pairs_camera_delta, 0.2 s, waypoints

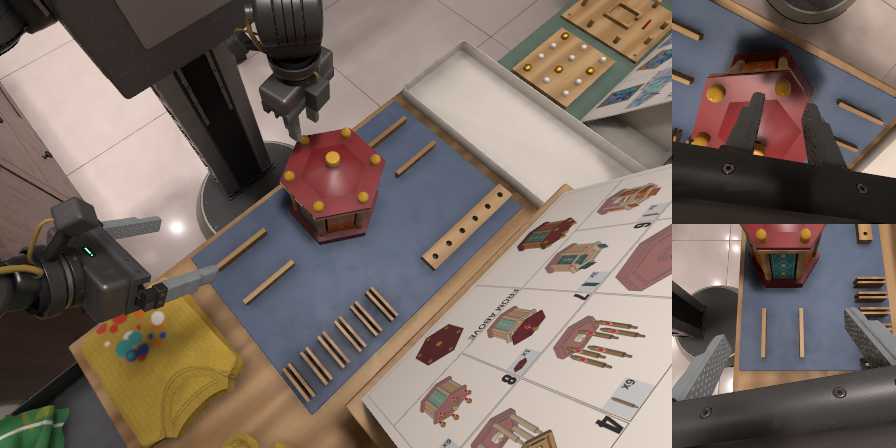R -204 32 457, 51 -15 85, 77 51 -37, 109. L -53 -167 592, 0 35 94, 58 -76 29, 37. Base. Camera 703, -1 -36 -93

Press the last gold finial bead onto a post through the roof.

R: position x=+1 y=+0 z=+0 rotation rx=+0.0 ry=+0.0 rz=+0.0 | L: position x=+20 y=-14 z=-15 rotation rx=+0.6 ry=-3.2 rz=-3.6 grip=+4 | base forward=+0 left=+0 turn_left=+0.0
